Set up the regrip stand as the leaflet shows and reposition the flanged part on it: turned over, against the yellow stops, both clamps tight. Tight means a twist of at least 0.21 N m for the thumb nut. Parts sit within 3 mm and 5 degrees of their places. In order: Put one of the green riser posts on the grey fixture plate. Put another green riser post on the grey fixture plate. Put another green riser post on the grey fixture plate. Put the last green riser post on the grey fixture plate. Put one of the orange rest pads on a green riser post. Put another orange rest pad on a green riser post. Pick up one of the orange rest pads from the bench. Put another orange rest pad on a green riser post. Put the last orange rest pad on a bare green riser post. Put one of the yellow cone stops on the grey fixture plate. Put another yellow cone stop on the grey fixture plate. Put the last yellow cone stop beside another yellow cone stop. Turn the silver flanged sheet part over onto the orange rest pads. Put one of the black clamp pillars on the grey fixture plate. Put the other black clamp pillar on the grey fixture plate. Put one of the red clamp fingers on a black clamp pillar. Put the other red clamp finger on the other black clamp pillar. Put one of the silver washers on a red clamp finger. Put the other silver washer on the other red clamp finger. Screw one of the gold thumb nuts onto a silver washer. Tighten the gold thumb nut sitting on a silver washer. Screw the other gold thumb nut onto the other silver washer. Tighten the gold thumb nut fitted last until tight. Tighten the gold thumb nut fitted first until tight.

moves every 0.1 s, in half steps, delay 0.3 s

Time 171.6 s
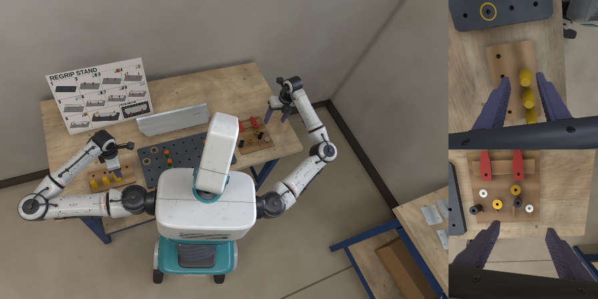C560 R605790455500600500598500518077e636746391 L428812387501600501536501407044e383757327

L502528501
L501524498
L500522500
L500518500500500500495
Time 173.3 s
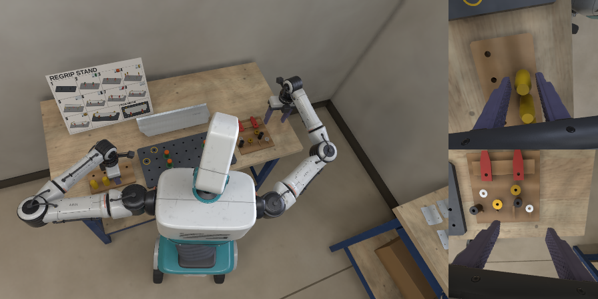C560 R604790455500600500598500518077e636746391 L426827386500600500536500407042e384757324

hold
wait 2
L500492500
L500484500
L500470500
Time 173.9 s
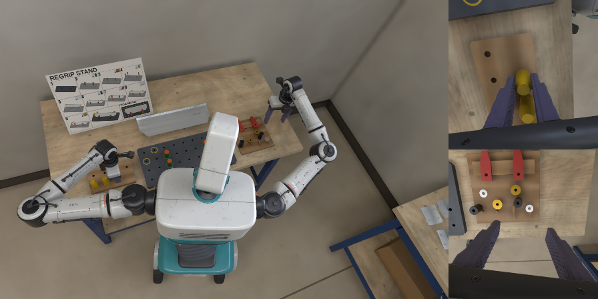C560 R605790455500600500598500518077e636746391 L426827386500600500536500407025e384757324

L501456498
L500436500
L503422503
L516430514
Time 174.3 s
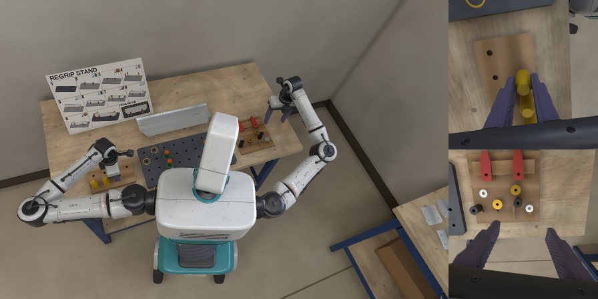C560 R604790455500600500598500518077e636746391 L426824386500600500536500407025e384757324

L530450523
L550472534
L564488543500500500500
Re501500498 L571498547e509472604
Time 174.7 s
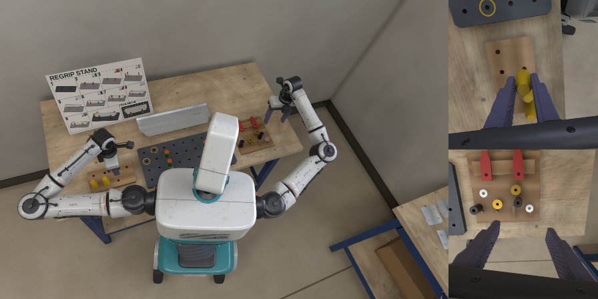C560 R604790455500600500598500518077e636746391 L429808388500600500536500407025e383757328

L574500550
L575498553
L576500551
L574500550
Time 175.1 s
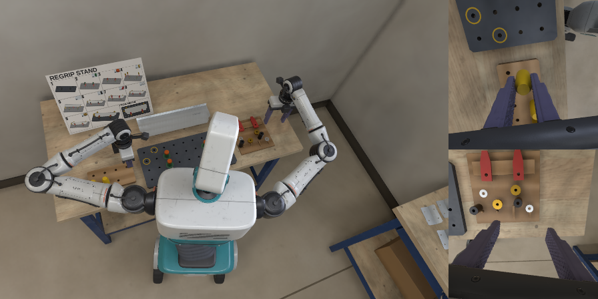C560 R604790455500600500598500518077e636746391 L442805397499600499536500407025e384753349

L571502547
L571500547
L571498547
L572498550e559484570
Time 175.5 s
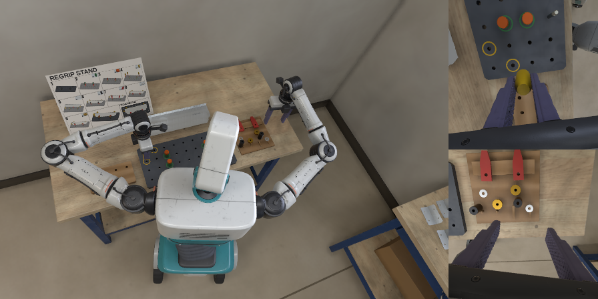C560 R605790455500600500598500518077e637746391 L459805408499600499536500407025e392748372

L574498550
L574500550
L574502548
L574500550
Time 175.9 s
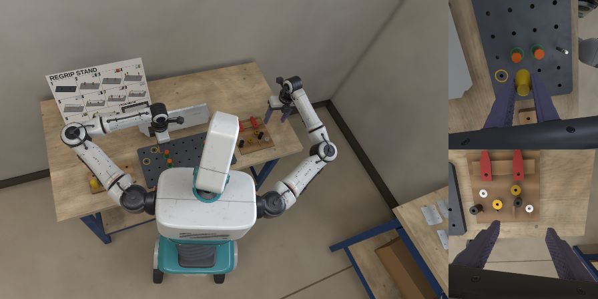C560 R604790455500600500598500518077e637745391 L475805418499600499536500407025e404745389

L572498550e570490543
L571500552
L573498552
L574498550
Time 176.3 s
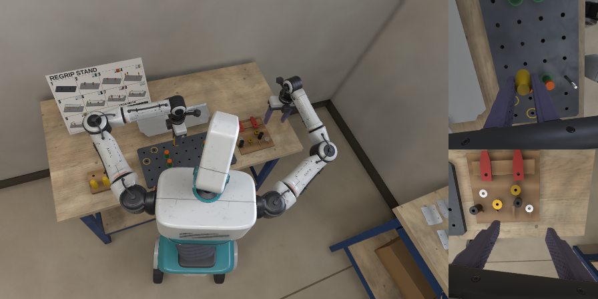C560 R605790455500600500598500518077e637745391 L491805429499600499536499407025e419744402

L574498550
L573498552
L573498552
L572500550e587496510
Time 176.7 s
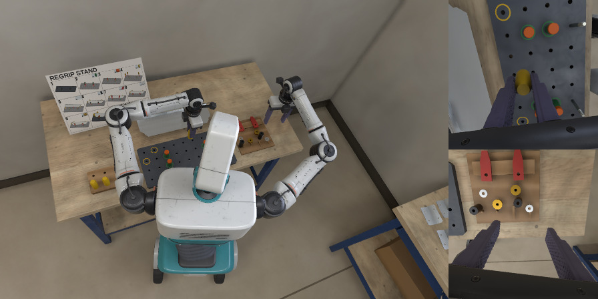C560 R604790455500600500598500518077e637746391 L507805440499600499536499407025e437743410

L568502548
L557516543
L545534534
L526550522
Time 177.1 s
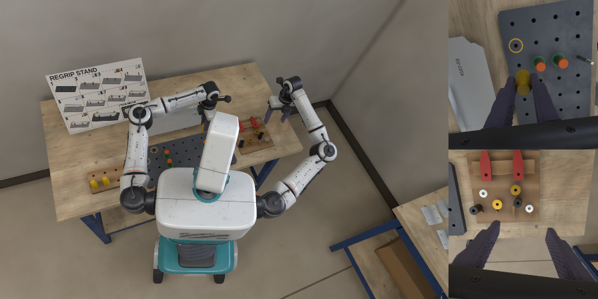C560 R605790455500600500598500518077e637746391 L523805451499600499536499407025e456743414

L511558510
L501550503
L497536501
L497524501
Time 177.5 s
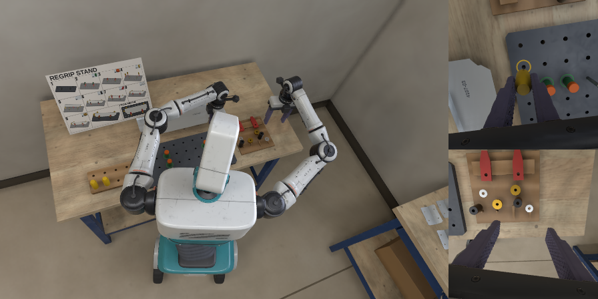C560 R605790455500600500598500518077e637746391 L532813456499600499536500407025e470747414

L498516499
L500510500
L500506500
hold
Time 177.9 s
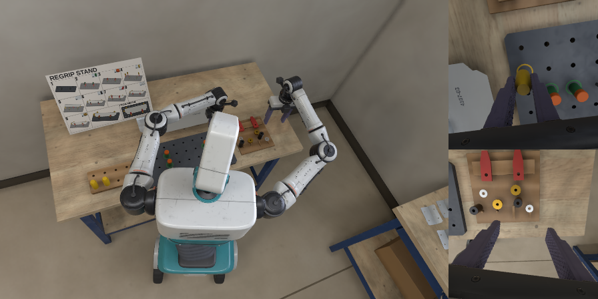C560 R604790455500600500598500518077e637746391 L532821457500600500536500407025e470752414

hold
hold
L501502496
L503504492
L503506492
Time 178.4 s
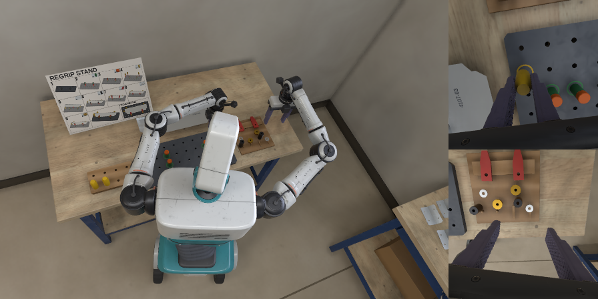C560 R605790455500600500598500518077e637746391 L532822457500600500536500407025e470753414

hold
L500504500
L500506500e500498500
L500508500
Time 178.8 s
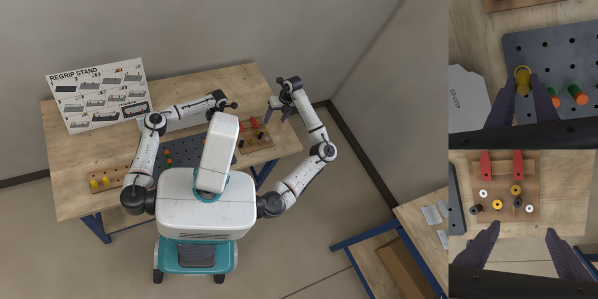C560 R605790455500600500598500518077e637746391 L532823456500600500536500407025e470753414

L500508500
L500510500
L500508500
L498506499
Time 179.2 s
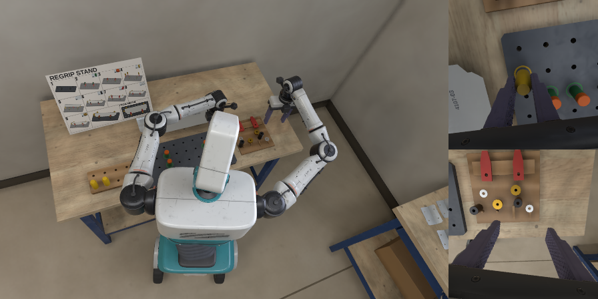C560 R604790455500600500598500518077e637745391 L532824456500600500536500407025e470753414

L501506498
L501508498
L501508498
L500506500
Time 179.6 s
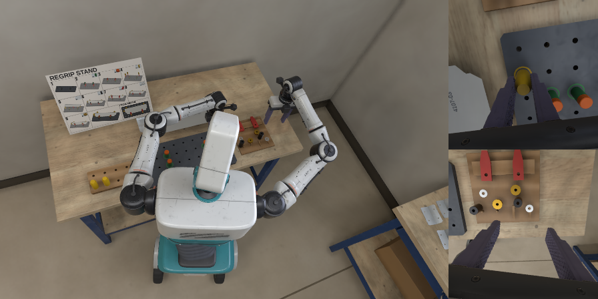C560 R605790455500600500598500518077e637745391 L532826456500600500536500407025e470754414

L500508500
hold
L500500500
hold
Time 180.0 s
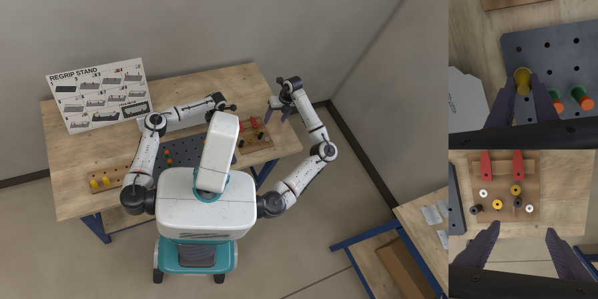C560 R604790455500600500598500518077e637745391 L532827456500600500536500407025e470755414

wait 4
L500500500500500500517
hold
L501500498
hold
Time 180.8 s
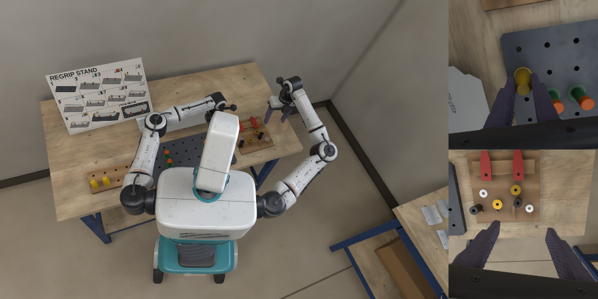C560 R605790455500600500598500518077e637745391 L532827456500600500536500407025e470755414

hold
hold
L499480502
L499456502
L497438497
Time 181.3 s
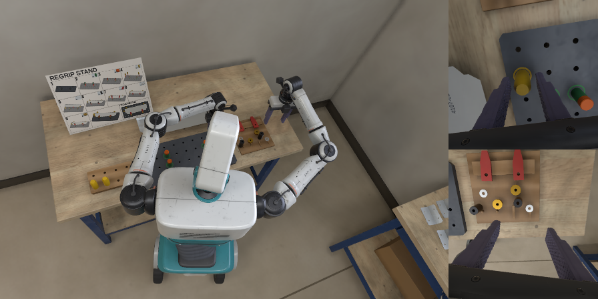C560 R605790455500600500598500518077e637745391 L532827456500600500536500407042e470755414

L489434490
L468450476
L448470466500498500500
L434488459
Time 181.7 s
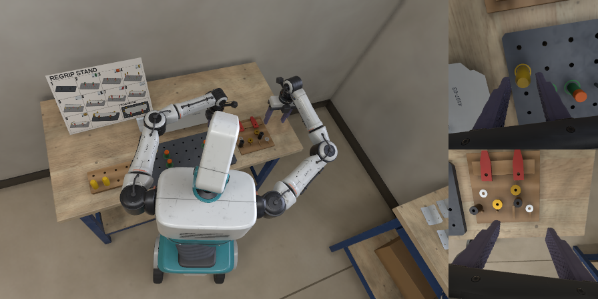C560 R605790455500600500598500518077e637745391 L532819456500600500536500407042e469751414

L427496452
L424500449e412496485
L424500449
L424500449
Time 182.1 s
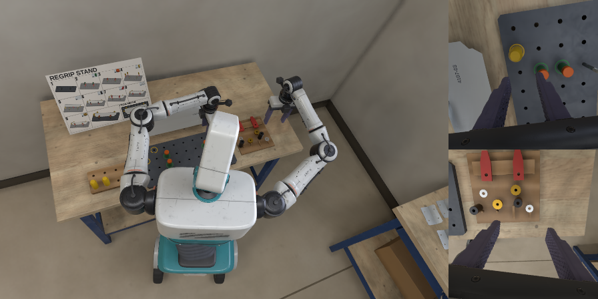C560 R604790455500600500598500518077e637745391 L524812450500600501537501407042e455748414

L425498447
L424500449
L424500451
L421500452e425498454
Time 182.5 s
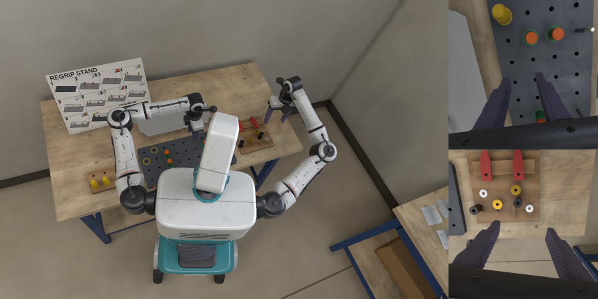C560 R605790455500600500598500518077e636746391 L505811438500600501537501407042e435747410

L420502450
L422502450
L424500451
L424500449
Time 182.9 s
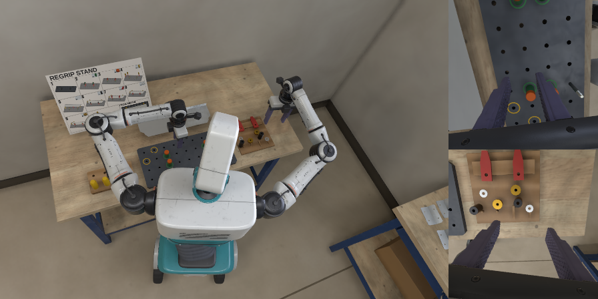C560 R605790455500600500598500518077e636746391 L488811428500600501537501407042e418748401

L426502450
L428502450
L427502452e451504420
L426500452
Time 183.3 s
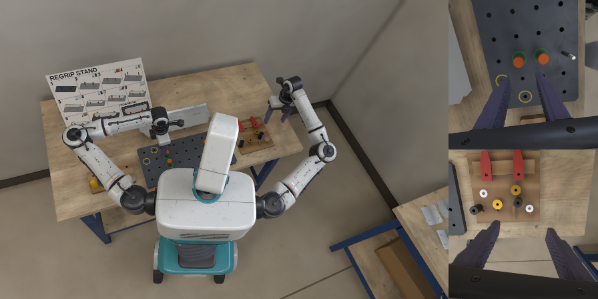C560 R605790455500600500598500518077e636746391 L471811417500600501537501407042e402749388

L424500449
L422502448
L424504449
L426502452
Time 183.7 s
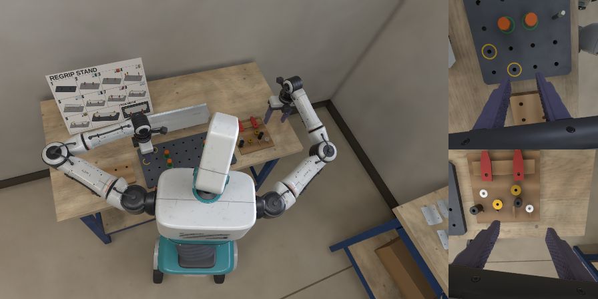C560 R604790455500600500598500518077e636746391 L455811406500600501537501407042e390751369

L424500451
L424498451
L424498449
L426502452e517522400
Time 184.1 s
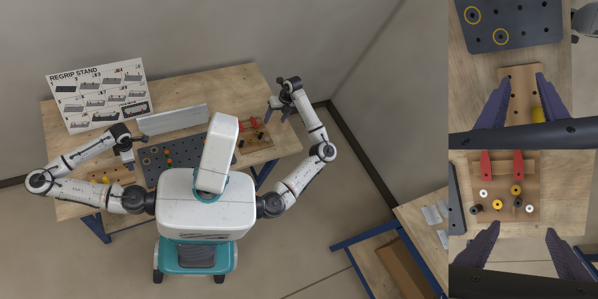C560 R604790455500600500598500518077e636746391 L438812395500600501537501407042e383755345

L432508456
L455528470
L477546486
L491546495
